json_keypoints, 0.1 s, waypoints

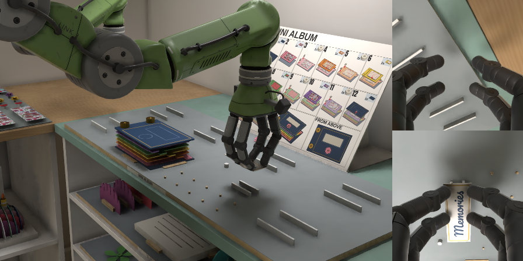R 442 -197 887, 0 0 -100, -100 1 0, 17, tips 19 -15 147, 18 18 147, -18 18 147, -18 -18 147. L 476 419 887, 0 0 -100, 57 82 0, 31, tips 18 23 147, 18 -23 146, -18 -23 146, -18 23 146. Base. Camera -225 -936 1277, 55 77 -32, 81 -58 1
{"right": {"points": [441.9, -196.8, 1006.7, 460.3, -197.4, 886.7, 423.3, -197.0, 886.7], "thumb": [18.5, -14.7, 146.8], "index": [18.4, 18.4, 147.2], "middle": [-18.4, 18.5, 146.6], "ring": [-18.4, -17.7, 146.7]}, "left": {"points": [475.8, 419.3, 1006.9, 490.1, 440.3, 886.9, 461.1, 398.4, 886.9], "thumb": [18.3, 23.4, 146.6], "index": [18.4, -23.5, 146.3], "middle": [-18.4, -23.4, 146.3], "ring": [-18.4, 23.2, 146.2]}, "base": [0.0, 0.0, 0.000]}

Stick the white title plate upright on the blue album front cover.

{"right": {"points": [430.5, -75.0, 1030.0, 441.5, -75.6, 909.9, 418.8, -75.4, 910.0], "thumb": [18.5, -10.1, 144.4], "index": [18.4, 9.2, 144.0], "middle": [-18.4, 10.3, 143.8], "ring": [-18.4, -10.9, 143.8]}, "left": {"points": [475.8, 419.1, 1007.0, 490.0, 440.2, 887.0, 461.0, 398.2, 887.0], "index": [18.4, -24.1, 145.7], "middle": [-18.4, -23.5, 146.2], "ring": [-18.4, 23.3, 146.2]}, "base": [0.0, 0.1, 0.000]}
